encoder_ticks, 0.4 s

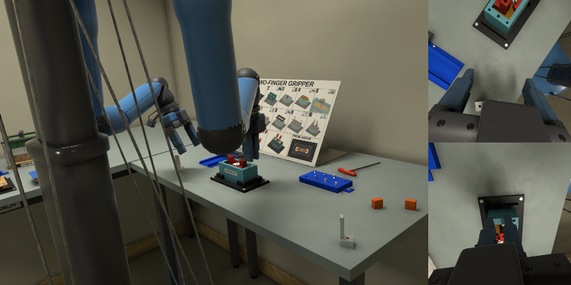R joints -29 1 107 0 -108 122, 394 -44 896, 0 0 -100, -100 5 0, 16. L joints 15 -14 120 27 -105 -84, 359 190 908, 11 -43 -90, -97 -25 0, 80. Torso joints 753. Base. Camera -410 -699 1238, 68 68 -27, 68 -72 -10
1723,2061,3265,2050,818,3432,16,2224,1889,3412,2359,857,1095,80,753,0,0,2048

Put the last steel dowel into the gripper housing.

1755,2064,3258,2050,822,3197,16,2224,1889,3413,2359,857,1094,80,753,0,0,2048
